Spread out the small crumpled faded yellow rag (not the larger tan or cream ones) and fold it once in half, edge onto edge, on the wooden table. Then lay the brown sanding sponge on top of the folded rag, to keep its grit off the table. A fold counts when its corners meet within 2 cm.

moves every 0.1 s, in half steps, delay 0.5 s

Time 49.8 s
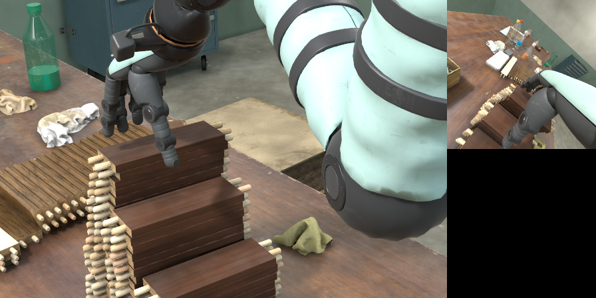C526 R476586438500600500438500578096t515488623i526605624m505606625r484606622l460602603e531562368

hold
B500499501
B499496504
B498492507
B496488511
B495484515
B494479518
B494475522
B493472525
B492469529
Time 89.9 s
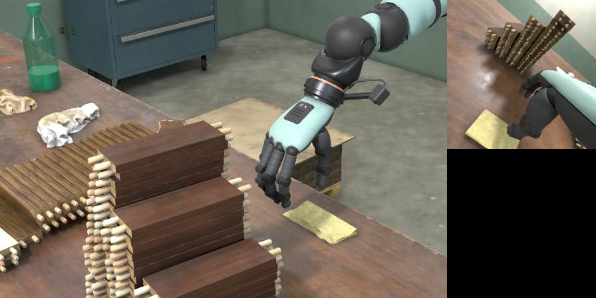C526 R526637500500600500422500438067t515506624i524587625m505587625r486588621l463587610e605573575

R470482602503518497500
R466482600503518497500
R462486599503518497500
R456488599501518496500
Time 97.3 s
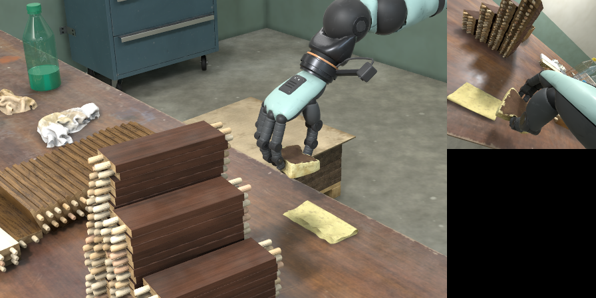C526 R526636521498600499415498448041t515517624i523574625m505573625r487568622l468568610e616573584

hold
R499500502
hold
R500504500
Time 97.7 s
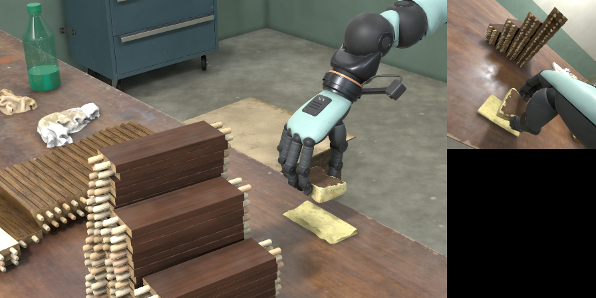C526 R534638507499600499420498440041t515517624i523574625m505573625r487568622l468568610e613573583

R498518499501498496500
R496532501505498493500
R494538500505496493500
R496538499505496493500
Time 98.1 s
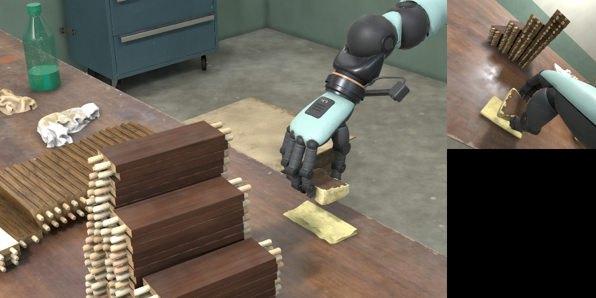C526 R534638506499600499420498440041t515517624i523574625m505573625r487568622l468568610e613573582

R498532499
R499524497
R501522503
R499518502
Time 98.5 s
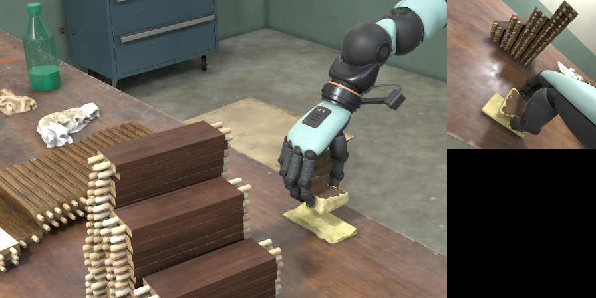C526 R534643506502600501421502439041t515517624i523574625m505573625r487568622l468568610e611573581

R500510500
hold
R500500500
hold
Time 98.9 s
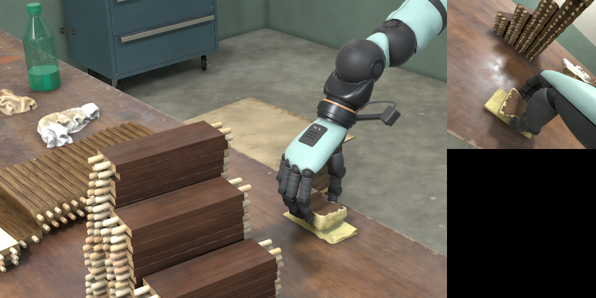C526 R534650506504600503422505438041t515517624i523574625m505573625r487568622l468568610e608573578

hold
Rt500499500i500503500m500504500r500504500l499505501
Rt500492500i501510500m500512500r499513501l497513501
Rt500488500i501515500m500516500r499516501l496519499
Rt500489500i501512500m500513500r499514500l497514499
Rr499511499
Rt500497500r499506499
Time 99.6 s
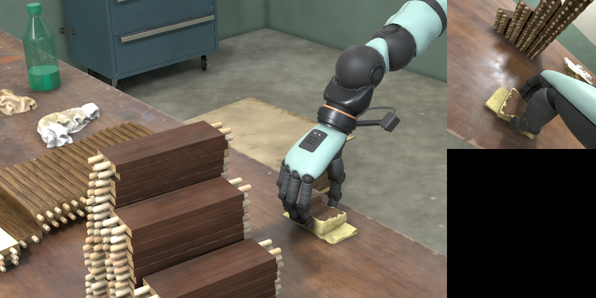C526 R534652506504600503422505438041t515517624i523574625m505573625r487568622l468568610e608573578

Rl500502499
hold
Rt500501500
Rl500501500
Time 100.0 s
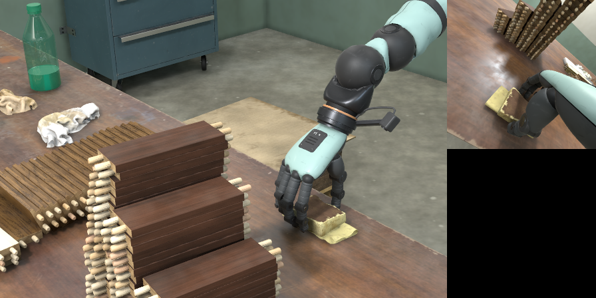C526 R534652506504600503422505438067t515506624i524588626m505588626r486585623l464587610e608573578

hold
R500496500
R500476500
R500452500
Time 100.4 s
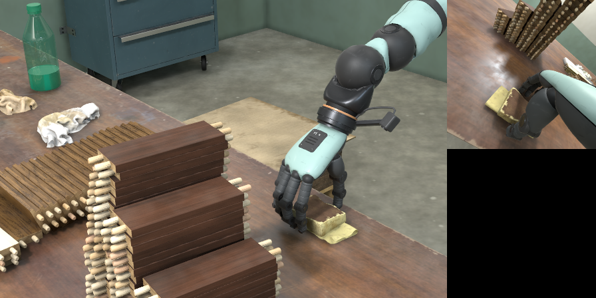C526 R534652506504600503422505438073t515503624i524590626m505590626r485591622l463589609e608573578

R505434504
R515426512
R535426527
R552430540
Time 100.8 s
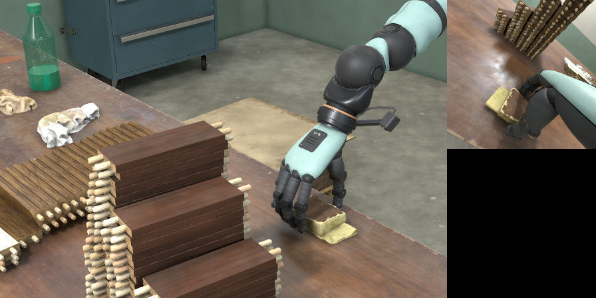C526 R533652506504600503422505438072t515503624i524590626m505590626r485591622l463590609e608573578

R560436547503500499500
R557444544
R545456535
R531470526
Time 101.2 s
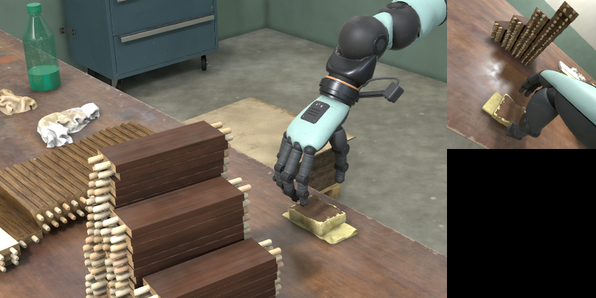C526 R535638507504600503422505438072t515503624i524590626m505590626r485591622l463590609e612573581

R517484512
hold
hold
hold
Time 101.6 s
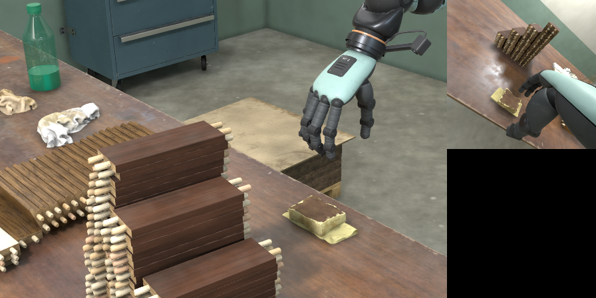C526 R547624517504600503422505438072t515503624i524590626m505590626r485591622l463590609e622572593

hold
hold
hold
hold
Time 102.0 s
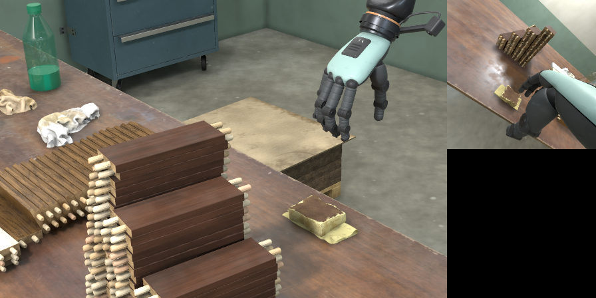C526 R551619520504600504422505438072t515503624i524590626m505590626r485591622l463590609e625571597

hold
hold
hold
hold
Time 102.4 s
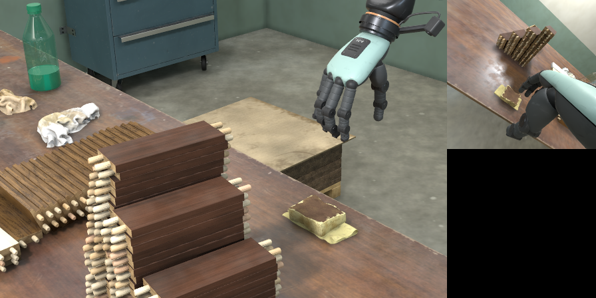C526 R551619520504600504422506438072t515503624i524590626m505590626r485591622l463590609e625571597

hold
hold
hold
hold
